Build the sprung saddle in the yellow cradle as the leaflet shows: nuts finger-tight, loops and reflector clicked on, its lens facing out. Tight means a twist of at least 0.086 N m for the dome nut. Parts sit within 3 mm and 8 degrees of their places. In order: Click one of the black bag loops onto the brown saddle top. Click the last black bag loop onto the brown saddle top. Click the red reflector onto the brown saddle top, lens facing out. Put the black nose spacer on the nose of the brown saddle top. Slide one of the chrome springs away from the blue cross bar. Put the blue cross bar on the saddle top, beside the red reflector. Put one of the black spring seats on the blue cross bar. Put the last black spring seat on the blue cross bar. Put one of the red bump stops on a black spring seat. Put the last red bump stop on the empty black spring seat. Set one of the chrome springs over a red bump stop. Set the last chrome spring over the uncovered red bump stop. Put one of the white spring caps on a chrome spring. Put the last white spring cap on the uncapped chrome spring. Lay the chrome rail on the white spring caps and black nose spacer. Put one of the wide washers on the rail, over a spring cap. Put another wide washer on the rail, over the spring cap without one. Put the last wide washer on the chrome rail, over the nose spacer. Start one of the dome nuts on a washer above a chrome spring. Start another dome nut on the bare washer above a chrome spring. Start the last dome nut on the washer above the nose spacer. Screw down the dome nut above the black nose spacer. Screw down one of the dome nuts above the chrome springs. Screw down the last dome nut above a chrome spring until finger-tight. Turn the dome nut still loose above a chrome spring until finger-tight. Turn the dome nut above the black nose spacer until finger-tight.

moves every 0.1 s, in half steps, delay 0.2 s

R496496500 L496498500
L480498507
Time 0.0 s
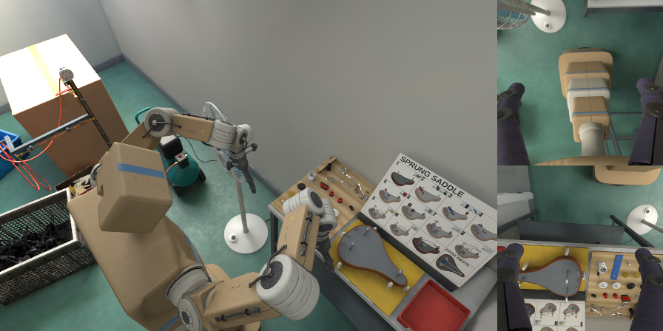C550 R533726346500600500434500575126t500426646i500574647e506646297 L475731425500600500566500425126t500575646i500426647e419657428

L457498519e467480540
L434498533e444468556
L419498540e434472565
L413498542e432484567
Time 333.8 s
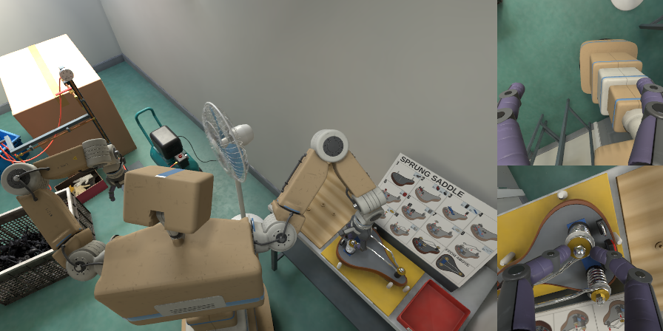C550 R579767375500600500458500591022t500481646i500519646e545660398 L369736413500600500599500513126t500575646i500426647e327663379

R500496496500384500500e499506508
R500496496500384500500
R498498496500382500500
R498498498500382500500
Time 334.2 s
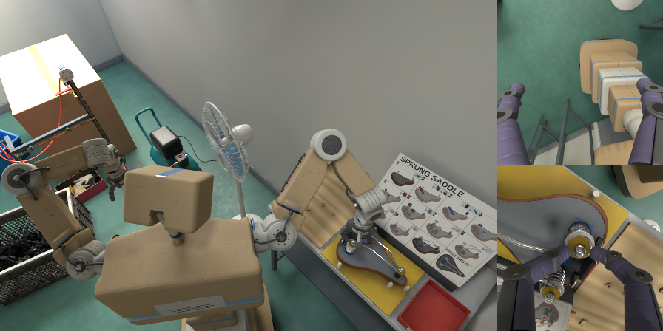C550 R579767375500600500407500537022t500481646i500519646e545663401 L369736413500600500599500513126t500575646i500426647e327663379

R498496498502380500500
R498496498502380500500e498506504
R498498496500380500500
R500498496500384500500
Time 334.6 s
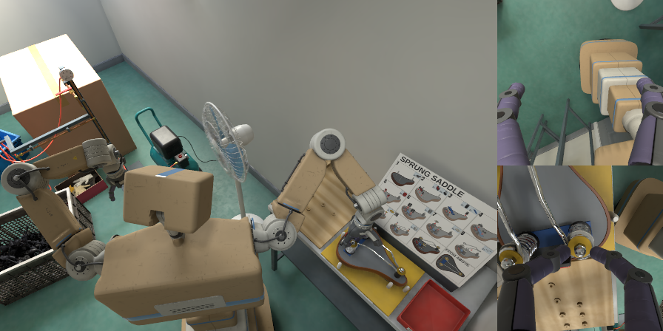C550 R579767375500600500412500453022t500481646i500519646e545665403 L369736413500600500599500513126t500575646i500426647e327663379

R500496498500382500500
R498496498500380500500
R498496498502380500500e500506506
R498498496502380500500
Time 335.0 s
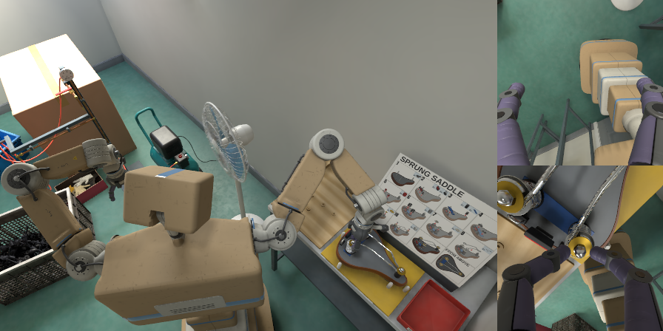C550 R579767375500600500479499402022t500481646i500519646e545667404 L369736413500600500599500513126t500575646i500426647e327663379

R500498496500380500500
R498498498500382500500
R498498500500408502500t500504500i500495500
R498500496500454500500
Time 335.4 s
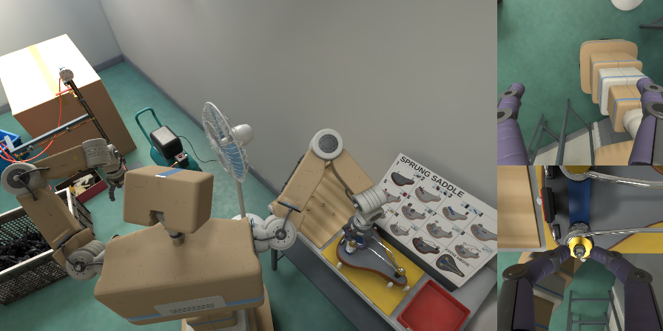C550 R579768374500600500562500422022t500481646i500519646e545669406 L369736413500600500599500513126t500575646i500426647e327663379

Rt500504500i500495500
R498498498t500504500i500495500
R498498498500528500500t500504501i500500499e498492494
R498498498500572500500t500501500i500497499
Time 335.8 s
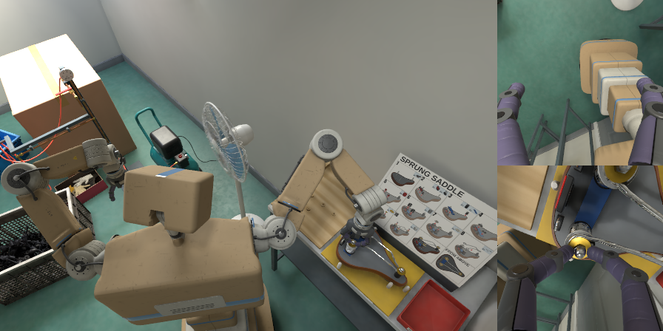C550 R579768374500600500589500454014t500485646i500515647e545671407 L369736413500600500599500513126t500575646i500426647e327663379

R498496498500606500500t500503498i500492497
R500496498500616500500t500504497i500490496
R500498498500618500500t500505498i500490497
R500498498500618498500
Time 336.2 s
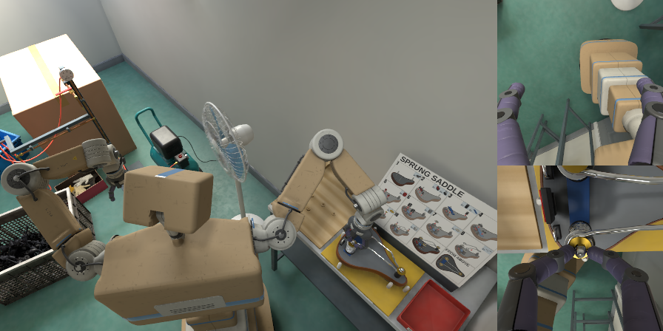C550 R579768374500600500550500414013t500486646i500515647e545669406 L368736413500600500599500513126t500575646i500426647e327663379

R498496498500618498500i500490497e497486492
R498496498500618500500
R498498498500620500500
R500498498500618498500
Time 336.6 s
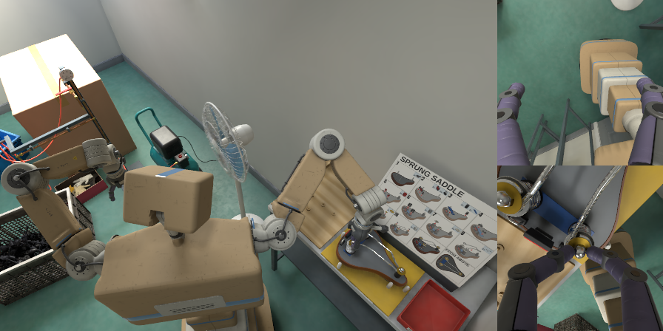C550 R579768374500600500478500403013t500485646i500515647e545667404 L368736413500600500599500513126t500575646i500426647e327663379

R498496498500618498500
R498496498500618500500e497488490
R500498498500618500500
R500498496500618500500
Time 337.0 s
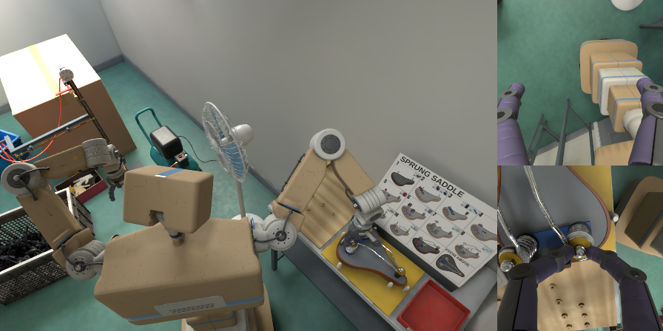C550 R579768375500600500406500465012t500486646i500514647e545665403 L368737413500600500599500513126t500575646i500426647e327663379

R498496496500620498500
R498496496500618498500
R498496498500618500500e499488488
R498498498500618500500
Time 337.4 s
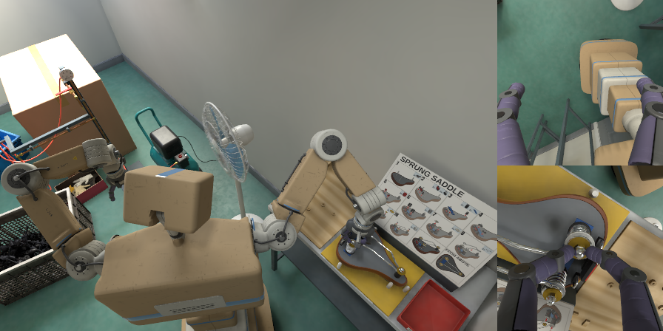C550 R579768375500600500413500549012t500486646i500514647e545663401 L369736413500600500599500513126t500575646i500426647e327663379

R498498496500618500500
R498496496500618500500
R498496498500618500500
R498496498500620500500e499488488
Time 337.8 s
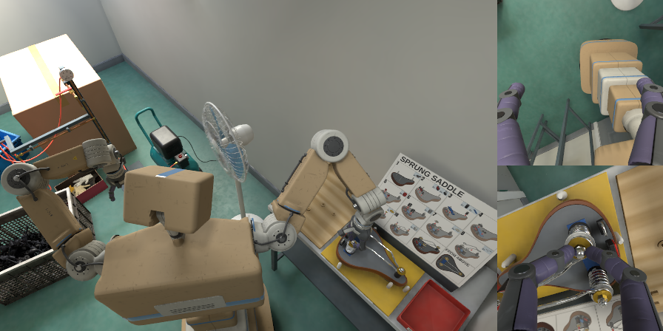C550 R579768375500600500481500598012t500486646i500514647e545661399 L369736413500600500599500513126t500575646i500426647e327663379

R498496498500620500500
R498496496500618500500
R498498498500592500500
R498498498500544500500
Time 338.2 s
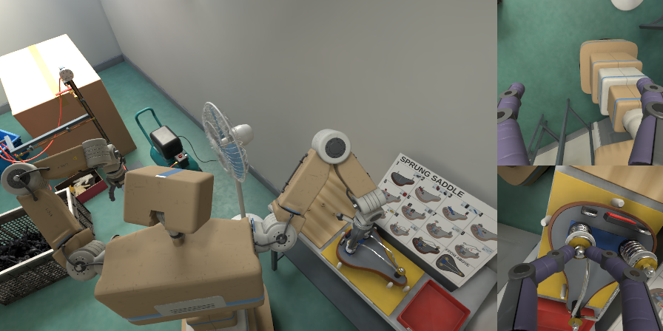C550 R579768375500600500564500577012t500486646i500514647e546659396 L369736413500600500599500513126t500575646i500426647e327663379

R498496498500512500500
hold
hold
Rt500503499i500496498
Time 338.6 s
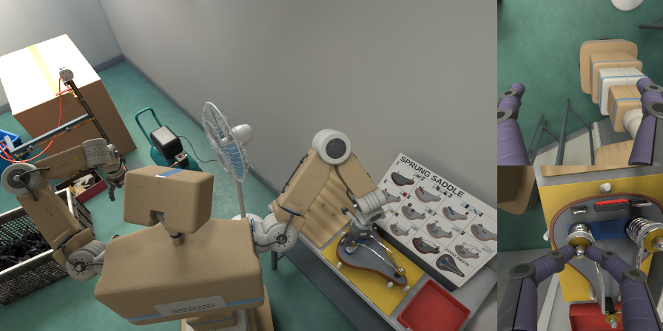C550 R579768375500600500584500554012t500486646i500514647e546658395 L369736413500600500599500513126t500575646i500426647e327663379

Rt500501500i500501500
Rt500498500i500502500
Rt500495500i500504500
Rt500495500i500504500
Rt500497500i500504500
Ri500502500
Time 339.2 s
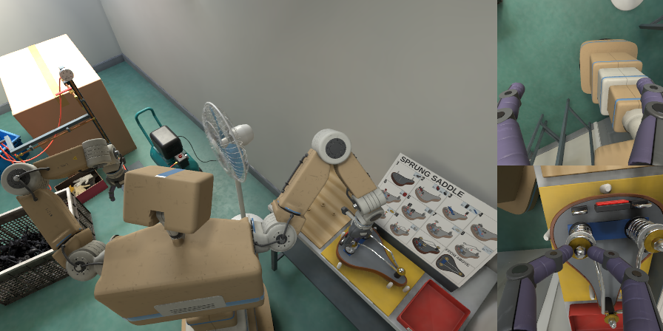C550 R579768375500600500584500554018t500482646i500517647e546658395 L368736413500600500599500513126t500575646i500426647e327663379

hold
R498496496500478500500
R498496496500436500500
R498494498500406500500e496502506
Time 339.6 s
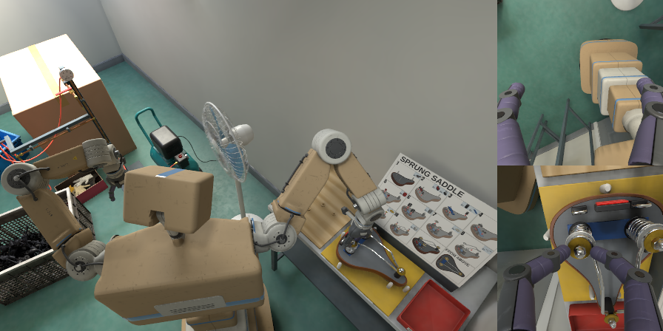C550 R579768375500600500583500556022t500481646i500519647e546658395 L369736413500600500599500513126t500575646i500426647e327663379

R498494498502396500500
R498496498502394500500
R498498498500396500500
R498498498500396500500
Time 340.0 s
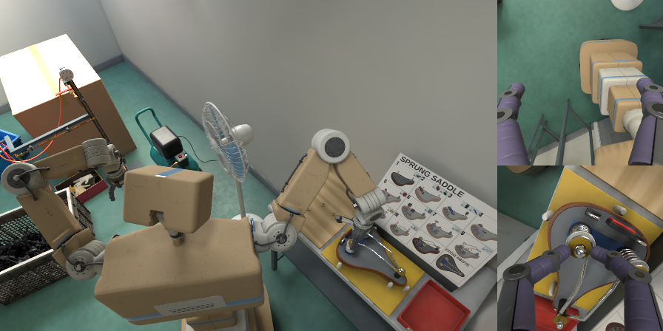C550 R579767375500600500531500595022t500481646i500519647e545658396 L369736413500600500599500513126t500575646i500426647e327663379

R500496498500394500500
R500496498500396500500
R498498496500394500500e496506506
R498498496500396500500
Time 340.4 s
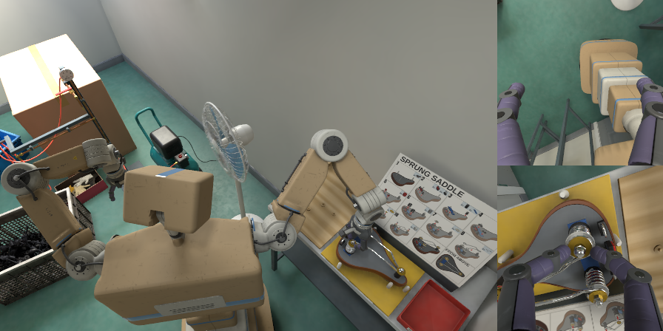C550 R579767375500600500455500589022t500481646i500519647e545661399 L369736413500600500599500513126t500575646i500426647e327663379

R498496498502396500500
R498496498500418500500t500505500i500494500
R498500498500460500500
Rt500505500i500494500
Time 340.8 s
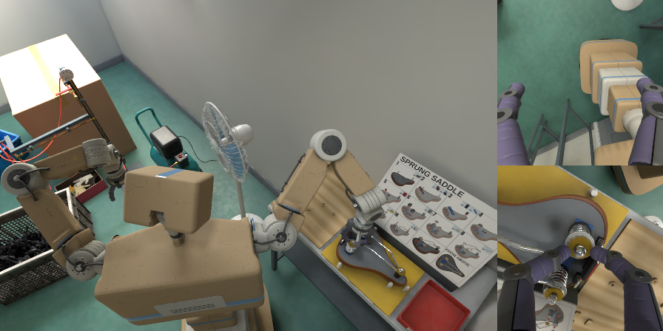C550 R579767375500600500406500535022t500481646i500519647e545662400 L368736413500600500599500513126t500575646i500426647e327663379

Rt500505500i500494499
R498498496500524500500t500500499i500494500
R498498496500564500500t500503499i500495498
R498498498500594500500t500506497i500490495
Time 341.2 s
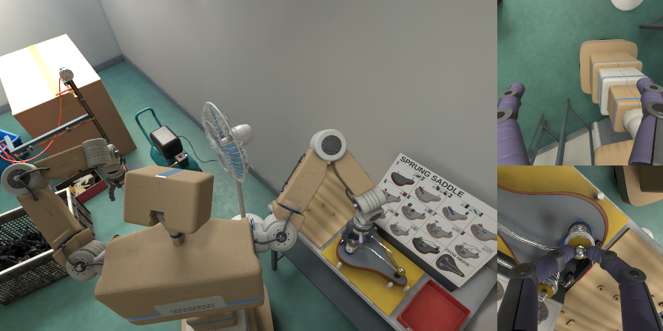C550 R579768375500600500404500527011t500486647i500514647e545663401 L369736413500600500599500513126t500575646i500426647e327663379

R500498498500604500500e499488490
R500498498500604500500t500507498i500490496
R498498496500606498500
R498498496500604498500
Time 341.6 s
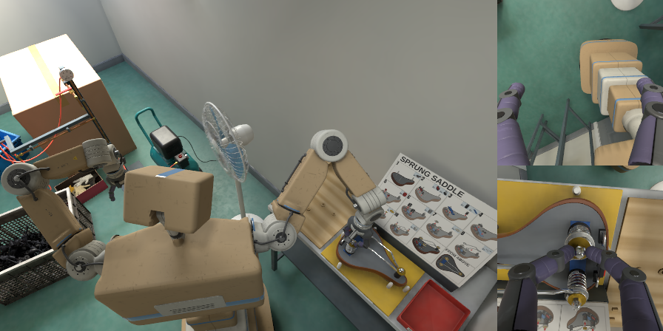C550 R579768375500600500433500575011t500486646i500514647e545662400 L369736413500600500599500513126t500575646i500426647e327663379

R498498498500604500500
R498498498500606500500
R498498498500606500500e501488490
R498498498500606500500
